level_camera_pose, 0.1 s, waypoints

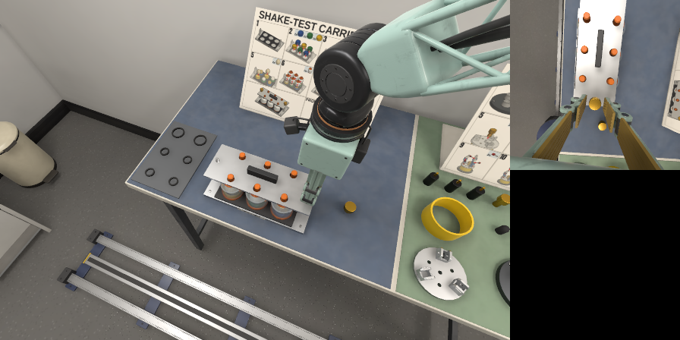R 136 566 292, 1 100 1, 43 -1 90, 44. Base. Camera 680, 0 86 52, 100 0 0
R534642323501600501543499590044 B500500500

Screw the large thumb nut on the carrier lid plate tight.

R534642323501600501544499590004
